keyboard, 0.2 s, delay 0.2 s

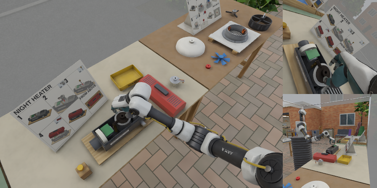R -113 782 458, 0 100 0, -96 0 29, 26, tips 15 19 124, 15 75 125, 6 44 74, -10 40 66, -22 39 60. Base. Camera 931, -1 80 60, 100 1 0

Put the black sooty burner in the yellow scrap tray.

> f7 s1 x2 thumb 0 -5 1 index 0 5 1 middle 0 0 2
